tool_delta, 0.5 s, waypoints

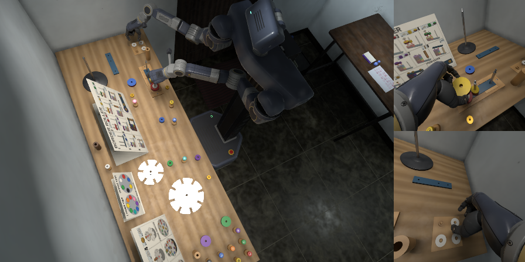R -246 1309 1110, 0 98 -20, -100 0 0, 26, tips 15 18 125, 15 75 125, 7 43 74, -10 40 66, -21 39 60. L -90 1238 799, -13 91 40, 95 0 32, 33, tips 15 -14 124, 15 -79 125, 6 -45 63, -10 -43 56, -22 -42 51. Base. Camera 1393, 12 93 35, 99 -13 0

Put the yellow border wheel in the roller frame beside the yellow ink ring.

R479505531498496512499t500500500m500500500r500500500l500500499 L500500500500500500485t500491499i501508499r500500500l500500500 B500500500
